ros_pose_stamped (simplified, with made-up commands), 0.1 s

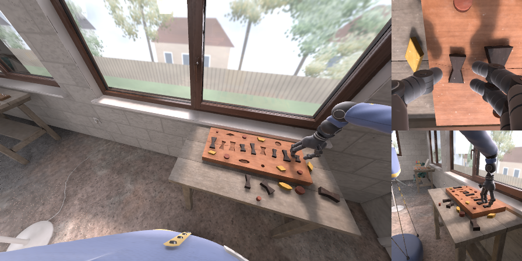R 788 -482 80, 2 2 -100, 6 100 2, 43, tips 0 -33 176, 15 32 178, -15 32 179. Base. Camera 135 16 792, 68 21 -71, 29 -96 -1
pose: {position: {x: 0.7884, y: -0.4822, z: 0.0804}, orientation: {x: 0.031, y: 0.999, z: 0.009, w: 0.009}}
gripper: {position: 0.0433}
thumb: {thumb_x: 0.0000, thumb_y: -0.0335, thumb_z: 0.1765}
index: {index_x: 0.0152, index_y: 0.0323, index_z: 0.1784}
middle: {middle_x: -0.0152, middle_y: 0.0324, middle_z: 0.1785}
base: {forward: 0.0000, left: 0.0000, turn_left: 0.000}

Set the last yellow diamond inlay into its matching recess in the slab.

pose: {position: {x: 0.7862, y: -0.4965, z: 0.0884}, orientation: {x: 0.031, y: 0.999, z: 0.008, w: 0.008}}
gripper: {position: 0.0879}
thumb: {thumb_x: 0.0000, thumb_y: -0.0571, thumb_z: 0.1765}
index: {index_x: 0.0152, index_y: 0.0560, index_z: 0.1784}
middle: {middle_x: -0.0152, middle_y: 0.0561, middle_z: 0.1785}
